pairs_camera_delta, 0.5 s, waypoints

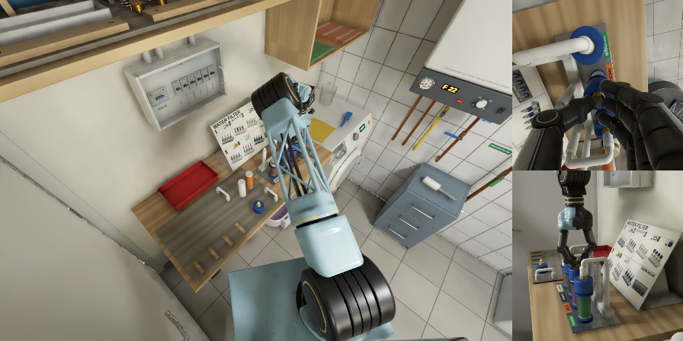R 225 -191 1248, 0 62 79, 52 67 -53, 10, tips 0 -16 176, 30 12 178, 0 18 179, -30 12 178. Camera 1045, 0 -62 -78

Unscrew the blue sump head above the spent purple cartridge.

position x=-1 y=-2 z=+2 grip=-10 thumb thumb_x=+0 thumb_y=+22 thumb_z=-11 index index_x=+0 index_y=-12 index_z=-5 middle middle_x=+0 middle_y=-13 middle_z=-5 ring ring_x=+0 ring_y=-12 ring_z=-5
